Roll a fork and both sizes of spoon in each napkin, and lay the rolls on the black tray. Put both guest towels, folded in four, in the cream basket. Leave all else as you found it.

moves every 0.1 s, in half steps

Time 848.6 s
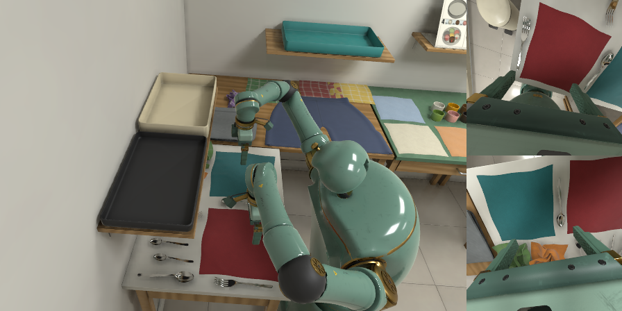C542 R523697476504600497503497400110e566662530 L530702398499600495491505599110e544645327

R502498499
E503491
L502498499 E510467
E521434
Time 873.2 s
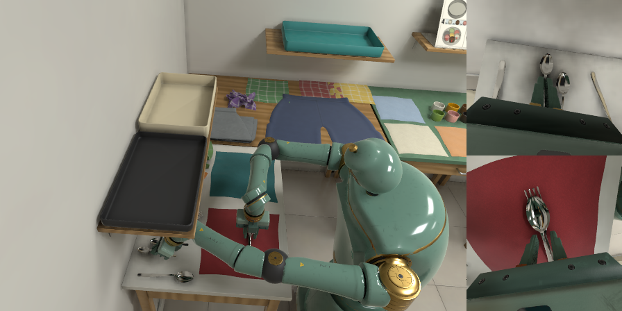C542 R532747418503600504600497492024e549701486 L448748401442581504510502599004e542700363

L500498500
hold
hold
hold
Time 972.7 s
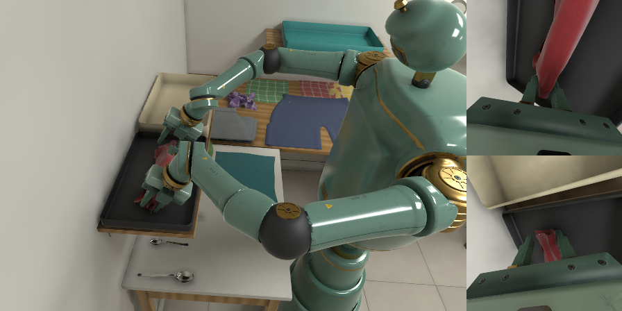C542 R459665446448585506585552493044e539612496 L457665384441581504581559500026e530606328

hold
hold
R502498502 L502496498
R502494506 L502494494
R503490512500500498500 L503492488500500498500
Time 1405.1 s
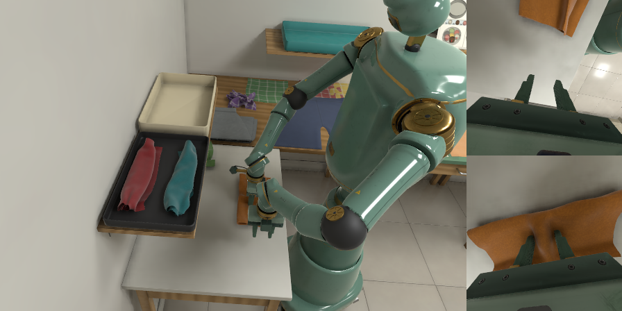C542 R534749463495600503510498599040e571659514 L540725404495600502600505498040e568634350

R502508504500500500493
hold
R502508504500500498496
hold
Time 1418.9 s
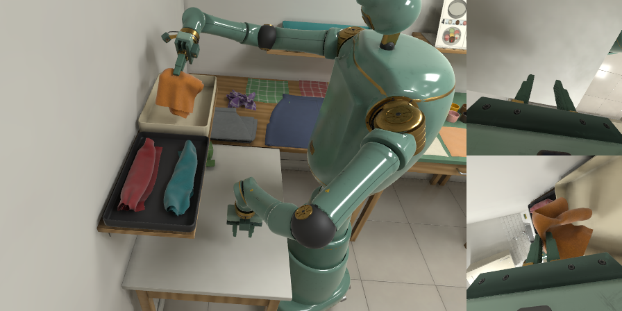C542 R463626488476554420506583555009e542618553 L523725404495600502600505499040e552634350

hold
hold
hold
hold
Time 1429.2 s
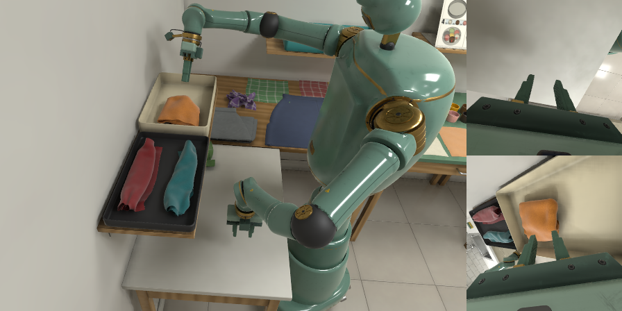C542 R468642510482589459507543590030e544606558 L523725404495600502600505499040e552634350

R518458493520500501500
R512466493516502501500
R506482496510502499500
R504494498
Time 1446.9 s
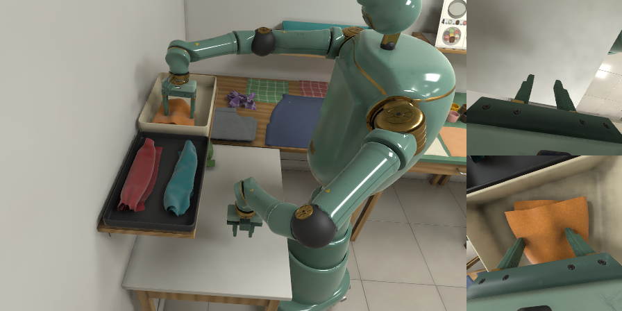C542 R464665486494598482401496512081e534608519 L523725404495600502600505499040e552634350

hold
R502498500
R502490502500498498500
R502482502
R502476502
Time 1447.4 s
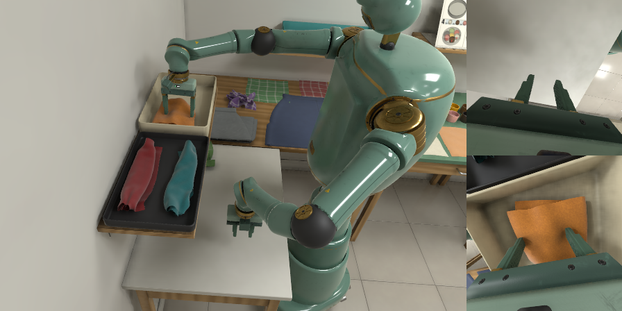C542 R464664487494598482401496511082e534607518 L523725404495600502600505499040e552634350

R504468508504500500500
R509460516506500502500
R511456517508500502500
R513454519508502504500
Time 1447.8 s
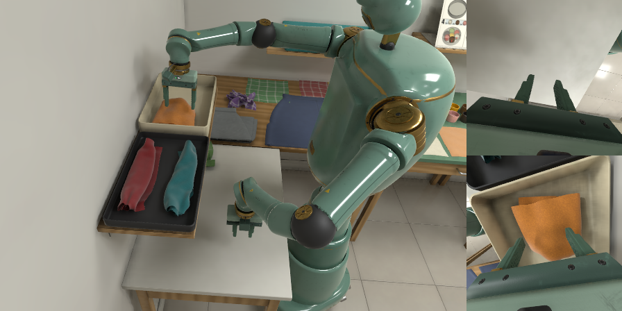C542 R465657489493599485401495511082e534601523 L523725404495600502600505499040e552634350

R511460515508500502500
R509468512506500502500
R504482504
R502492502502500500500
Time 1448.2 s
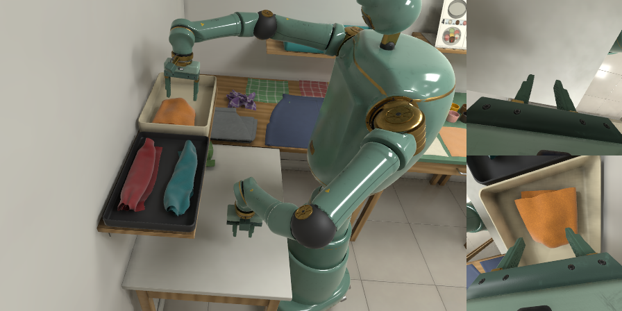C542 R467649491491599490401493511082e535596527 L523725404495600502600505499040e552634350

hold
hold
R512500499500500502500
R524500501
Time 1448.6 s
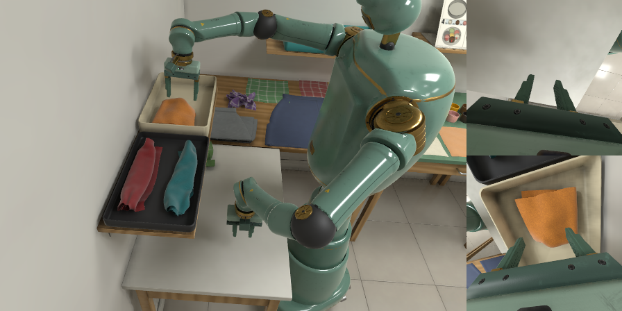C542 R467649491491599491401492511082e535596528 L523725404495600502600505499040e552634350

R542498506502500506500
R559496509502500508500
R569492508502500508500
R568492504504502506500e524490563
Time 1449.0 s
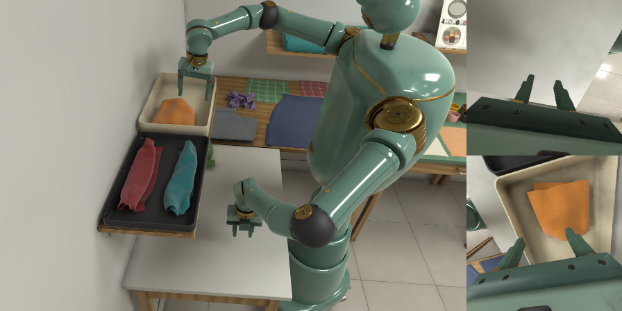C542 R476649492487599492401488511082e539593543 L523725404495600502600505499040e552634350

R554494503502502504500e516496543
R536494502502500502500e514496529
R518498503
R506500502500500500500
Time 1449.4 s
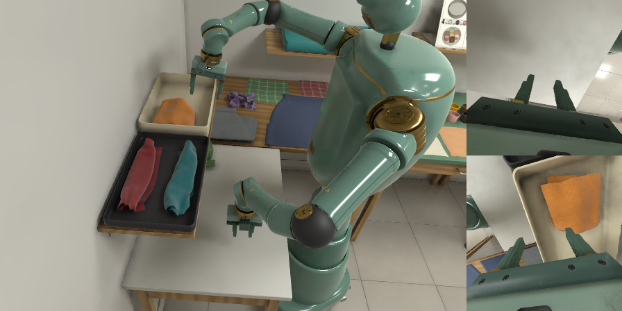C542 R487648493483598494402484511082e542592550 L523725404495600502600505499040e552634350

hold
R500498500
hold
hold
R498498502498506498493
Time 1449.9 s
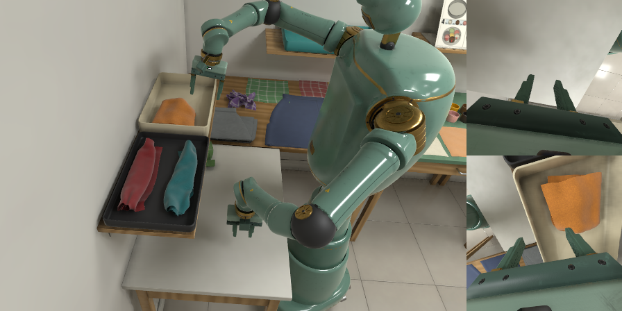C542 R487648493483598494402484511082e542592550 L523725404495600502600505499040e552634350

R494498506494512498500
R491496511488520497493
R489492515484526495500
R485490519482528493493
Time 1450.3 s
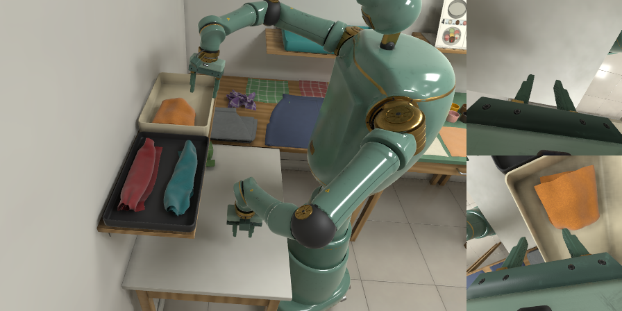C542 R484647495485598488404488526070e542594552 L523725404495600502600505499040e552634350

R483492519482530493500
R483492519482532495493
R483492519482530495500
R485494519482530495496
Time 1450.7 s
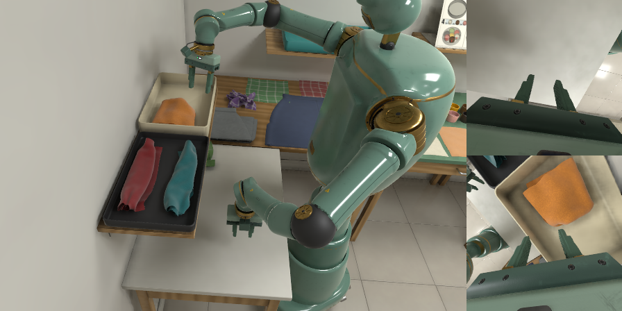C542 R480645500486597478412498547056e543597556 L523725404495600502600505499040e552634350

R485494519482530495500
R485494517482530493500
R481492517482530493500
R481494517482530493500
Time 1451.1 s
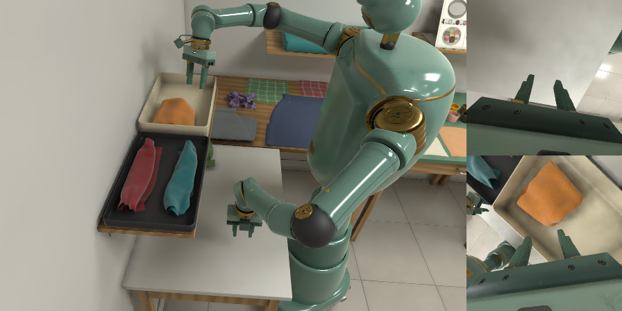C542 R477644504484594469425509565052e545600558 L523725404495600502600505499040e552634350

R483496515482530493500
R485500513481528491500
R485506511481526487500
R486508507479524485500
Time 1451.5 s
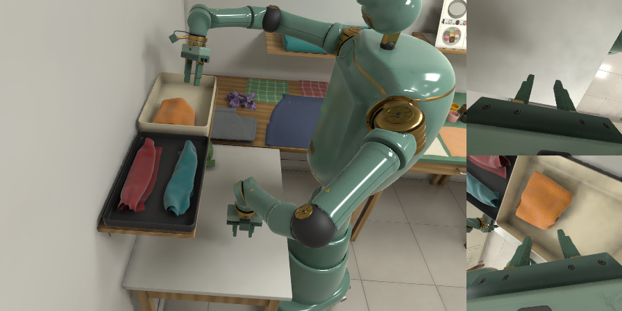C542 R473644507484590459441524577052e545603559 L523725404495600502600505499040e552634350

R486508503477522483500
R488510505477522483500
R488510507479522483500
R486508507479524483500
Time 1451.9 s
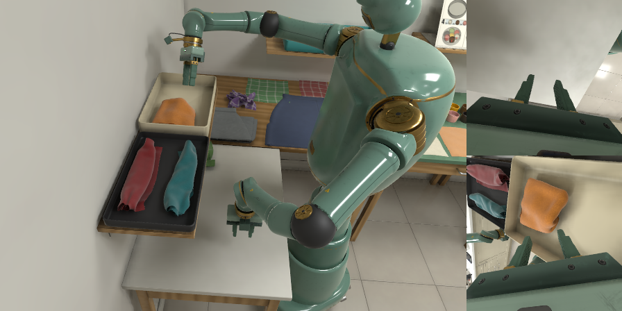C542 R470646508487585449457542580052e544607558 L523725404495600502600505499040e552634350

R484508505479524483500
R484510505479522483500
R486508503479522483500
R486508503479524483500
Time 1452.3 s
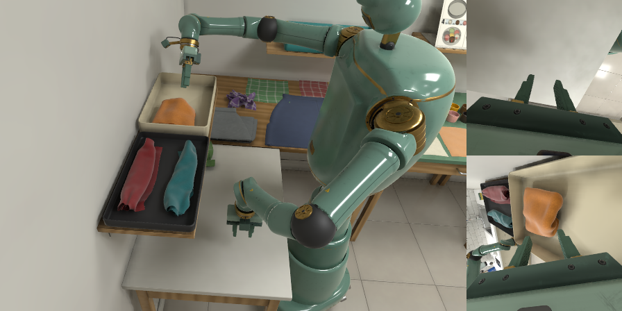C542 R466648509488577437480560577052e543611555 L523725404495600502600505499040e552634350

R486508505479522485500
R488512503481520485500
R490514501483516487500
R496520498487510491500
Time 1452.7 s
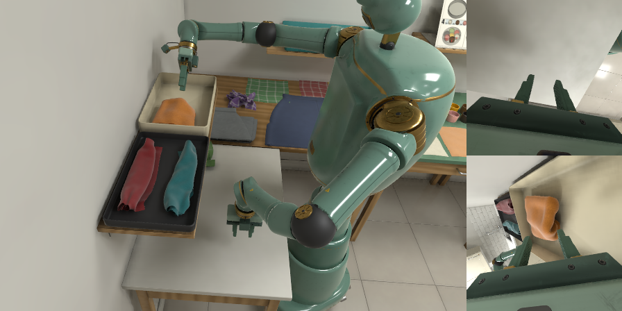C542 R463651510487569429498572569052e542615553 L523725404495600502600505499040e552634350

R500524496490506493500
R502528494492504494500
R500528494494504494500
R500522494496502496500
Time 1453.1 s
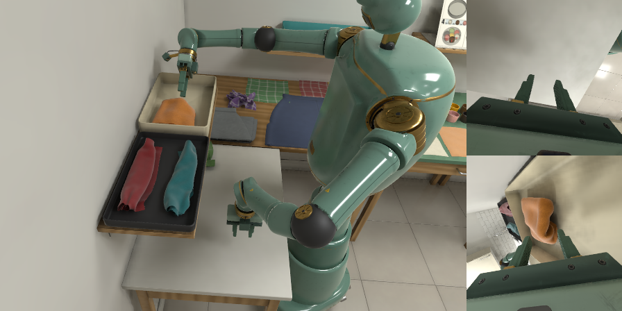C542 R463657509487565425504576565052e541619550 L523725404495600502600505499040e552634350

R500514494496502498500
hold
hold
hold
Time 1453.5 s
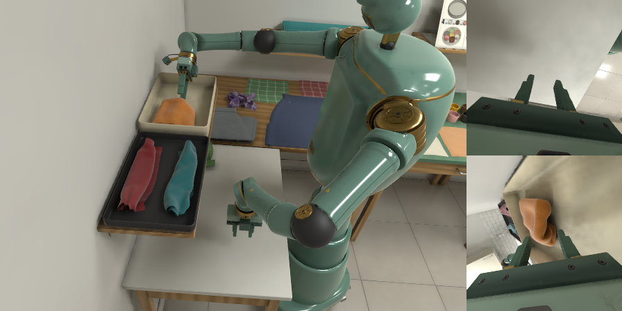C542 R463659508487563424506577563052e541620550 L523725404495600502600505499040e552634350

hold
R496504498
R492506496
R490508495
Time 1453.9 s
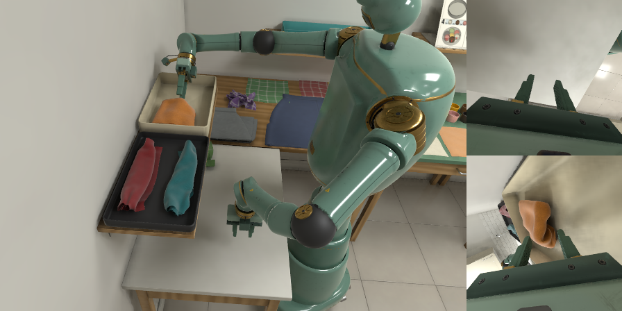C542 R462660508487563424506577563052e540620547 L523725404495600502600505499040e552634350

R490508493
R491504488
R495502484
R499502480
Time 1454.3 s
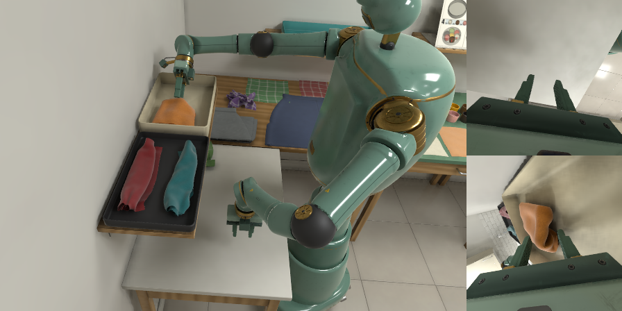C542 R460661506487563424506577563052e537619539 L523725404495600502600505499040e552634350

R501500480
R503498480
R501498480
R501500482
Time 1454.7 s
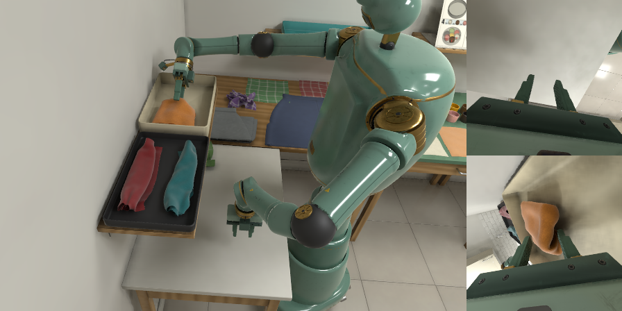C542 R460661501487563424506577563052e538620541 L523725404495600502600505499040e552634350

R501498486
hold
hold
R500500500
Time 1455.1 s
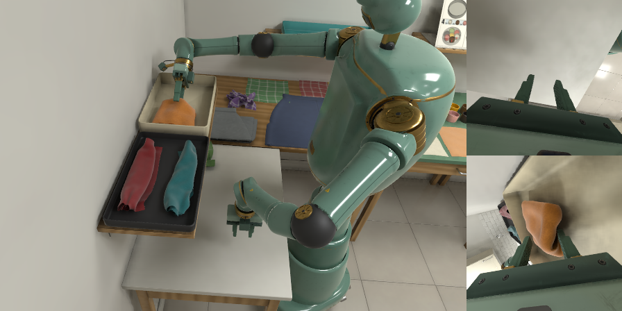C542 R460661500487563424506577563052e538620541 L523725404495600502600505499040e552634350

hold
hold
R502498500500500500493
hold
